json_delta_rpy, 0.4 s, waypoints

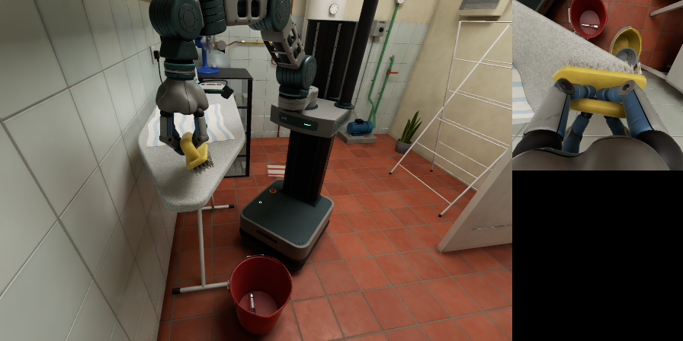R 728 16 967, 7 0 -100, 100 7 7, 9, tips 0 -17 155, 10 0 152, 0 11 153, -10 0 153. Camera 1037 425 1229, -70 -46 -55, -58 82 4

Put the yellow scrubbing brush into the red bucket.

{"arm": {"position": {"x": -0.9, "y": 0.0, "z": 30.1}, "rotation": {"roll": 0.0, "pitch": 0.1, "yaw": 0.0}, "grip": 0.00, "thumb": {"thumb_x": 0.0, "thumb_y": 5.6, "thumb_z": -2.0}, "index": {"index_x": -13.7, "index_y": -1.0, "index_z": -8.6}, "middle": {"middle_x": 0.0, "middle_y": -13.6, "middle_z": -7.5}, "ring": {"ring_x": 17.6, "ring_y": -1.0, "ring_z": -11.1}}}
